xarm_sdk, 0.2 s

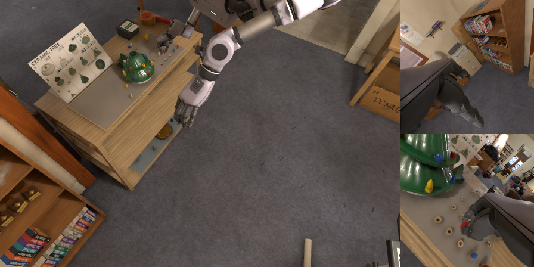R 89 -406 944, 0 0 -100, 49 -87 0, 0, tips 15 36 124, 21 58 125, 5 45 63, -12 42 56, -28 39 51. L 488 386 1466, 0 0 -100, -100 0 0, 96, tips 15 12 123, 26 -105 124, 5 -106 125, -16 -106 122, -40 -102 103. Base. Camera 793 799 2172, -32 -39 -86, -75 66 -2
right.set_servo_cartesian([88.8, -406.1, 943.5, 179.9, 0.0, 29.4])
right.set_gripper_position(1)
right.move_thumb(14.8, 36.5, 124.2)
right.move_index(21.4, 58.3, 125.2)
right.move_middle(5.0, 44.8, 63.0)
right.move_ring(-11.7, 42.4, 55.9)
right.move_little(-27.6, 39.4, 50.9)
left.set_servo_cartesian([488.2, 386.0, 1466.2, -179.9, 0.0, -90.0])
left.set_gripper_position(850)
left.move_thumb(15.0, 12.0, 123.1)
left.move_index(25.9, -105.4, 124.4)
left.move_middle(5.0, -106.2, 125.3)
left.move_ring(-16.1, -106.3, 121.7)
left.move_little(-39.7, -102.0, 103.2)
base.move(0.0, 0.0, 0.0)

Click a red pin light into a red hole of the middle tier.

right.set_servo_cartesian([115.9, -414.5, 969.5, 179.9, 0.0, 28.4])
right.set_gripper_position(0)
right.move_thumb(17.0, 45.0, 121.9)
right.move_index(20.5, 50.2, 122.5)
right.move_middle(5.0, 44.9, 62.9)
right.move_ring(-11.6, 42.4, 55.8)
right.move_little(-27.3, 39.5, 50.8)
left.set_servo_cartesian([488.3, 386.0, 1466.2, -179.9, 0.1, -90.0])
